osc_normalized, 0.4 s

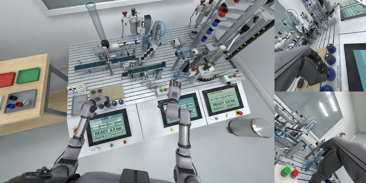R 523 -217 211, 56 -21 -80, 82 -2 57, 96, tips 15 -12 123, 26 105 124, 5 106 125, -16 106 122, -40 102 103. L 389 298 77, 3 -2 -100, -81 58 -3, 31, tips 15 -24 124, 23 -70 125, 5 -69 125, -12 -43 56, -28 -40 51. Base. Camera 216 6 886, 36 4 -93, 11 -99 0

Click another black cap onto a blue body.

[0.000, 0.000, 0.000, 0.000, 0.000, 0.000, -1.00, 0.000, 0.000, 0.000, 0.000, 0.000, 0.000, 0.000, 0.000, 0.000, 0.000, 0.000, 0.000, 0.000, 0.000, 0.000, -0.003, -0.001, -0.022, 0.000, 0.000, 0.000, 0.65, 0.000, 0.000, 0.000, 0.000, 0.000, 0.000, 0.000, 0.000, 0.000, 0.000, 0.000, 0.000, 0.000, 0.000, 0.000, 0.000, 0.000, 0.000]
